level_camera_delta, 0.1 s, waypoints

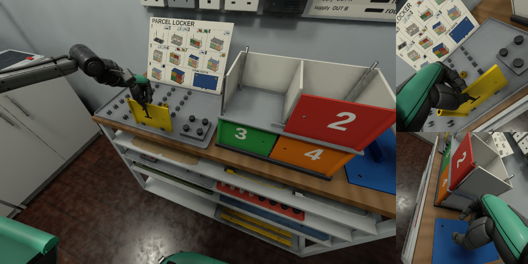R 487 276 183, 0 100 0, -70 0 71, 16, tips 15 25 125, 15 69 125, 6 43 74, -10 40 66, -21 39 59. L -200 358 463, 0 100 0, -48 0 -88, 1, tips 15 -40 124, 21 -57 125, 4 -56 125, -13 -53 122, -28 -54 109. Base. Head 15 40. Camera 477, -3 74 67, 100 4 0

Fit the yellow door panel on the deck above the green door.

R500500499500501500501t500500500i500500500m500500500r500500500l500500499 L501500500500500500499t502484494i500509497m499504499r500503499l500500500 B500500500 E498499
